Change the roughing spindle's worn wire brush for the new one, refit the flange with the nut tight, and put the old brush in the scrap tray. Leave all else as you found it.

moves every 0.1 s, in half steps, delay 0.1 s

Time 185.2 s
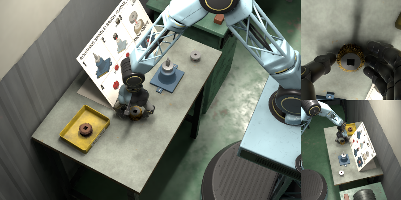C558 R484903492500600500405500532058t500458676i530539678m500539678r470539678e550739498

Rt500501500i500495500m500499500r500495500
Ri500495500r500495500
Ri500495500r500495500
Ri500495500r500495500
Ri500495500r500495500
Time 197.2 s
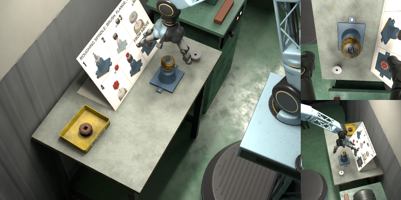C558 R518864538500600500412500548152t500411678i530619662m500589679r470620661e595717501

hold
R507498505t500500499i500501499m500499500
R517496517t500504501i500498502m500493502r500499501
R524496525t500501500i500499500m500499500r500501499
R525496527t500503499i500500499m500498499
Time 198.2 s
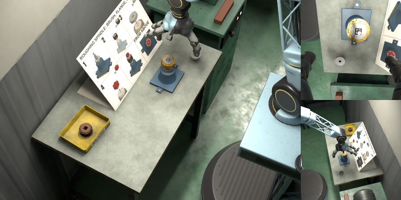C558 R528864548500600500412500548144t500415676i530625657m500582678r470623659e599716502

R537508531m500496500
R537508531t500503500m500496500
R535506529m500496500
R533512529t500505500m500496500
R532524526t500508500m500496500
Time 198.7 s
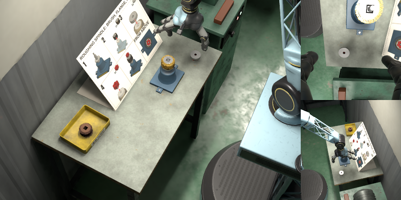C558 R538866556500600500412500548132t500420676i530625657m500576679r470623659e601716504

R530532524t500510500m500494500
R529534520t500509500m500492500
R527534519t500507499m500490499
R526534521t500506500m500491500
R521534518t500506500m500496500
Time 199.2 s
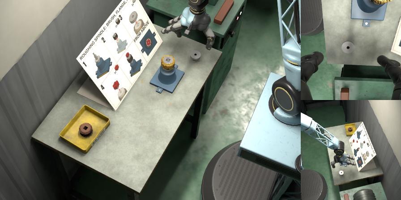C558 R546874563500600500413500548109t500432676i530625657m500565678r470623659e601718510

R510534510t500506500m500495500
R506532503t500507500m500495500
R506534501t500508500m500495500
R506532501t500508499m500495500
R506534501t500507500m500495500
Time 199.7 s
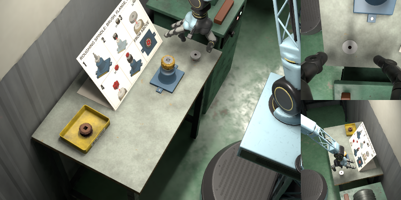C558 R548884565500600500412500548094t500441676i530625657m500558678r470623659e598721517

R506534503t500507500m500495500
R506532503t500506500m500495500
R504530503t500503500m500495500
R502526500t500504500m500495500
R500524498t500504500m500495500
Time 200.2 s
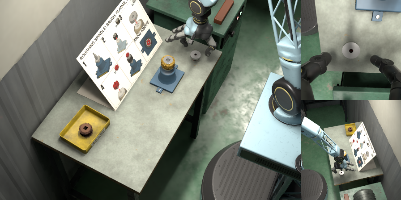C558 R550893565500600500413500548079t500448676i530625657m500550678r470623659e594725523

R500522500t500505500m500495500
R500522500t500505500m500495500
R500524500t500505500m500495500
R500520502t500502500m500497500
R500514502t500508499i500496504m500488498r500499500
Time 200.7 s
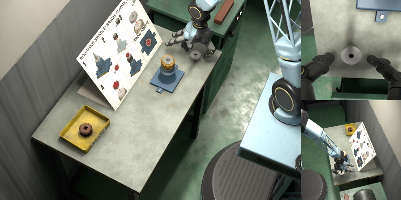C558 R550899565500600500412500548066t500454676i530625657m500543678r470623659e590728527

R500510500t500503500i500500501m500498500r500502498
R500508498t500505499i500499501m500494499r500502498
R500506500t500499500i500501499m500503501r500503497
Ri500502498r500505496
Rm500503501
